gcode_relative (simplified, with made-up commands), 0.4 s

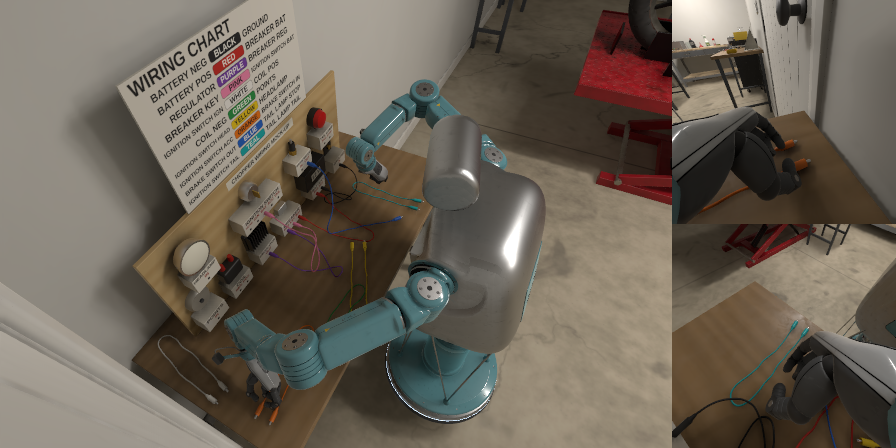R 459 -227 937, 52 -28 -80, -85 -26 -46, 12, tips 18 28 106, 18 66 108, 7 44 74. L 383 575 830, -4 57 -82, 100 7 0, 9, tips 18 -29 107, 18 -65 108, 7 -43 74. Base. Camera 15 678 1927, 35 -52 -78, -87 -49 -6

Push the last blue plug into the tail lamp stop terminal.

T1 G91 G1 X-11.8 Y-3.5 Z-15.1 A-4.0 B6.0 C-12.6 S11.9
T2 G91 G1 X0.0 Y0.0 Z0.0 A0.0 B0.0 C0.0 S9.7
